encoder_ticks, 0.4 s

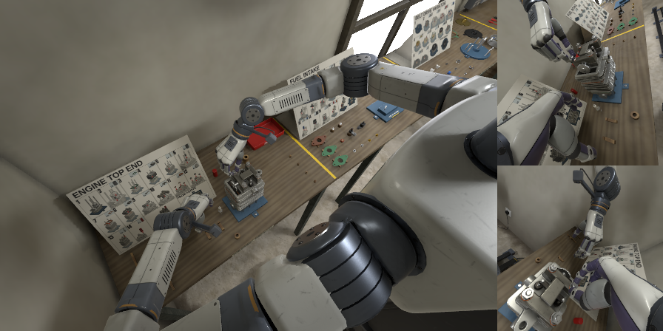R joints 70 8 -97 73 98 -46 -43, 488 131 225, 0 0 -100, -16 99 0, 0, tips 25 39 123, 24 62 124, 7 44 74, -10 40 66, -21 39 60. L joints 19 72 -55 109 72 -29 -19, 418 296 169, 0 1 -100, -67 74 0, 81, tips 15 2 124, 24 -95 125, 6 -95 125, -10 -40 66, -22 -39 59. Torso joints 938. Base. Camera 88 344 950, 44 -31 -84, -58 -82 0
2850,2134,950,2881,3168,1524,1558,0,25,39,123,24,62,124,7,44,74,-10,40,66,-21,39,60,2270,2869,1418,3291,2872,1716,1827,81,15,2,124,24,-95,125,6,-95,125,-10,-40,66,-22,-39,59,938,0,0,2048

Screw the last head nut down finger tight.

2870,2155,909,2947,3061,1603,1783,0,28,60,114,22,48,119,7,44,74,-10,40,65,-21,39,60,2269,2869,1418,3289,2877,1718,1823,82,15,2,125,24,-95,125,6,-95,125,-10,-40,65,-21,-39,60,938,0,0,2048
